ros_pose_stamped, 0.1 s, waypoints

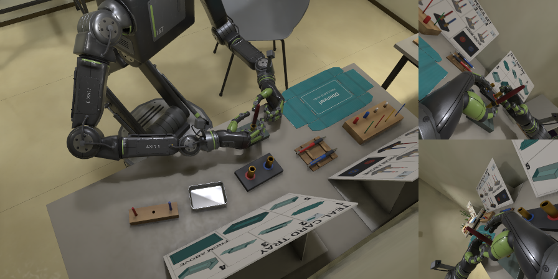R 489 -65 851, 0 100 0, 100 0 0, 36, tips 15 22 124, 24 73 126, 6 74 125, -10 40 66, -22 39 59. L 489 0 818, 0 -100 0, -100 0 0, 40, tips 15 -19 125, 24 -74 125, 6 -74 126, -10 -40 66, -21 -39 60. Base. Camera 714 -633 1640, -31 45 -84, 80 60 3
right_pose: {position: {x: 0.4892, y: -0.0650, z: 0.8513}, orientation: {x: -0.500, y: -0.502, z: -0.498, w: 0.500}}
right_gripper: {position: 0.0363}
right_thumb: {thumb_x: 0.0150, thumb_y: 0.0222, thumb_z: 0.1242}
right_index: {index_x: 0.0237, index_y: 0.0725, index_z: 0.1256}
right_middle: {middle_x: 0.0063, middle_y: 0.0745, middle_z: 0.1252}
right_ring: {ring_x: -0.0099, ring_y: 0.0401, ring_z: 0.0660}
right_little: {little_x: -0.0216, little_y: 0.0394, little_z: 0.0590}
left_pose: {position: {x: 0.4892, y: 0.0004, z: 0.8181}, orientation: {x: 0.500, y: -0.499, z: 0.502, w: 0.499}}
left_gripper: {position: 0.0400}
left_thumb: {thumb_x: 0.0152, thumb_y: -0.0191, thumb_z: 0.1246}
left_index: {index_x: 0.0237, index_y: -0.0743, index_z: 0.1254}
left_middle: {middle_x: 0.0060, middle_y: -0.0740, middle_z: 0.1256}
left_ring: {ring_x: -0.0101, ring_y: -0.0402, ring_z: 0.0660}
left_little: {little_x: -0.0211, little_y: -0.0389, little_z: 0.0597}
base: {forward: 0.0000, left: 0.0000, turn_left: 0.000}

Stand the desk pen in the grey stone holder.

right_pose: {position: {x: 0.4890, y: -0.0587, z: 0.8511}, orientation: {x: -0.501, y: -0.501, z: -0.498, w: 0.500}}
right_gripper: {position: 0.0361}
right_thumb: {thumb_x: 0.0150, thumb_y: 0.0231, thumb_z: 0.1242}
right_index: {index_x: 0.0237, index_y: 0.0704, index_z: 0.1256}
right_middle: {middle_x: 0.0063, middle_y: 0.0730, middle_z: 0.1247}
right_ring: {ring_x: -0.0100, ring_y: 0.0401, ring_z: 0.0657}
right_little: {little_x: -0.0214, little_y: 0.0393, little_z: 0.0584}
left_pose: {position: {x: 0.4892, y: 0.0004, z: 0.8180}, orientation: {x: 0.501, y: -0.502, z: 0.501, w: 0.497}}
left_gripper: {position: 0.0401}
left_thumb: {thumb_x: 0.0152, thumb_y: -0.0188, thumb_z: 0.1246}
left_index: {index_x: 0.0240, index_y: -0.0742, index_z: 0.1256}
left_middle: {middle_x: 0.0060, middle_y: -0.0741, middle_z: 0.1256}
left_ring: {ring_x: -0.0102, ring_y: -0.0400, ring_z: 0.0662}
left_little: {little_x: -0.0209, little_y: -0.0388, little_z: 0.0595}
base: {forward: -0.0003, left: 0.0003, turn_left: 0.001}
